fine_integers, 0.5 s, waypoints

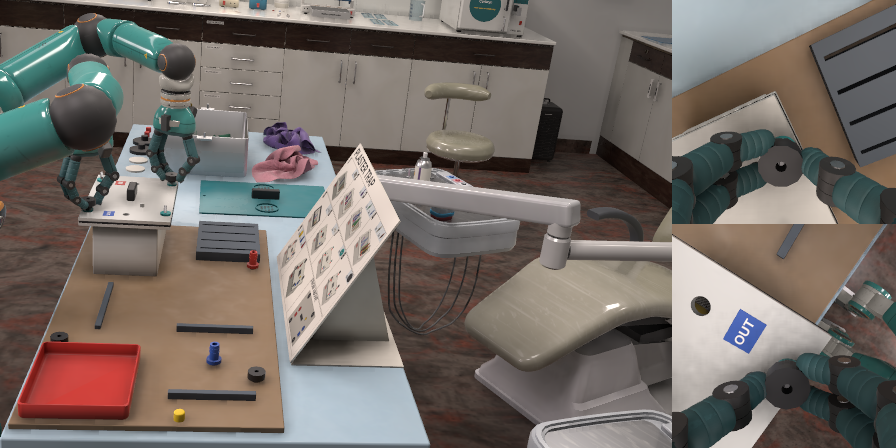R 333 51 154, 0 0 -100, -82 -58 0, 15, tips 0 -17 145, 12 16 146, -12 16 146. L 476 220 154, 0 0 -100, 88 -47 0, 15, tips 0 17 145, 12 -14 145, -12 -16 145. Base. Camera 571 -1431 720, 14 92 -37, 99 -11 10
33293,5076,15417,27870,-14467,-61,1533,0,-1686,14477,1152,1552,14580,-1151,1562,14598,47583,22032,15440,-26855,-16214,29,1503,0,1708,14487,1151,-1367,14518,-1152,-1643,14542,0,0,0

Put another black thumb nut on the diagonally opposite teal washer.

33314,4951,15416,23191,-21165,-111,60,0,1061,13064,1152,-534,13667,-1152,-740,13536,47159,21749,15329,-31376,842,170,10,0,-1088,12988,1151,244,13817,-1152,820,13388,-10,-9,0
